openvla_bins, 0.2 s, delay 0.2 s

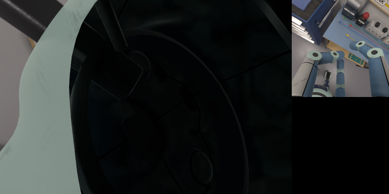R -51 52 135, -53 40 75, 68 -33 65, 25, tips 0 1 137, 26 15 150, -26 15 150. Base. Camera 564, -3 -83 -55

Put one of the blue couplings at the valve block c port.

128 128 128 128 128 128 63 128 132 119 128 128 128 128 128 128 128 128 128
